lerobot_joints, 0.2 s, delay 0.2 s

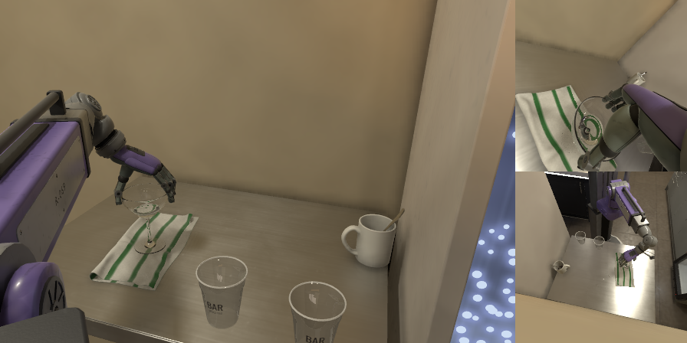R joints 17 92 63 -37 -88 83, 565 -270 130, 0 0 -100, -18 -98 0, 93, tips 15 -13 121, 21 104 119, 4 98 123, -12 98 120, -28 96 101. Torso joints 709. Camera -254 -112 526, 81 -44 -38, -47 -88 2
{"j1.pos": 16.9, "j2.pos": 92.3, "j3.pos": 63.4, "j4.pos": -36.7, "j5.pos": -87.9, "j6.pos": 83.3, "grip.pos": 100, "thumb_x.pos": 14.7, "thumb_y.pos": -12.5, "thumb_z.pos": 121.1, "index_x.pos": 21.0, "index_y.pos": 104.0, "index_z.pos": 118.8, "middle_x.pos": 4.0, "middle_y.pos": 98.4, "middle_z.pos": 123.5, "ring_x.pos": -12.1, "ring_y.pos": 98.0, "ring_z.pos": 119.5, "little_x.pos": -28.4, "little_y.pos": 96.3, "little_z.pos": 100.9, "t1.pos": 709.1}

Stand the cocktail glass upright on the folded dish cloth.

{"j1.pos": 16.9, "j2.pos": 92.2, "j3.pos": 63.3, "j4.pos": -36.8, "j5.pos": -87.9, "j6.pos": 83.3, "grip.pos": 100, "thumb_x.pos": 14.8, "thumb_y.pos": -14.8, "thumb_z.pos": 119.7, "index_x.pos": 21.4, "index_y.pos": 106.3, "index_z.pos": 117.2, "middle_x.pos": 3.9, "middle_y.pos": 100.6, "middle_z.pos": 123.4, "ring_x.pos": -12.1, "ring_y.pos": 100.4, "ring_z.pos": 119.5, "little_x.pos": -28.5, "little_y.pos": 98.9, "little_z.pos": 99.3, "t1.pos": 709.2}
